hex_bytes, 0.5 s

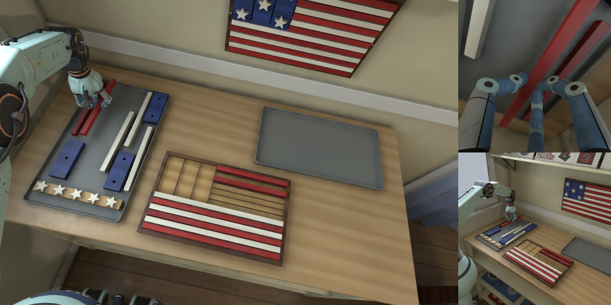R -368 754 557, 0 100 0, -98 0 22, 10, tips 0 -18 146, 6 8 143, -7 8 142. Base. Camera 1647, 9 88 46, 99 -10 0

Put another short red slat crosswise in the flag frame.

92D45A7647ED82BAA2FFF800800800800800800800800800800800800
